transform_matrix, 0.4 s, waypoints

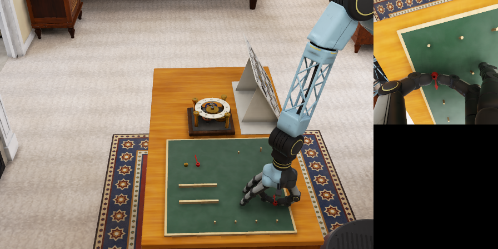R 541 266 33, 2 0 -100, 100 -5 2, 9, tips 0 -20 158, 30 105 171, 0 12 160, -30 105 171. Camera 600 1388 1205, 17 -78 -61, -98 -21 -1
matrix: 0.048 0.999 0.021 0.541 0.999 -0.048 -0.002 0.266 -0.001 0.021 -1.000 0.033; gripper: 0.009; thumb: 0.000 -0.020 0.158; index: 0.030 0.105 0.171; middle: 0.000 0.012 0.160; ring: -0.030 0.105 0.171

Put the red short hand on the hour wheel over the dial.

matrix: 0.049 0.999 0.020 0.540 0.999 -0.049 -0.003 0.265 -0.002 0.020 -1.000 0.045; gripper: 0.000; thumb: 0.000 -0.016 0.156; index: 0.030 0.101 0.173; middle: 0.000 0.009 0.158; ring: -0.030 0.100 0.174
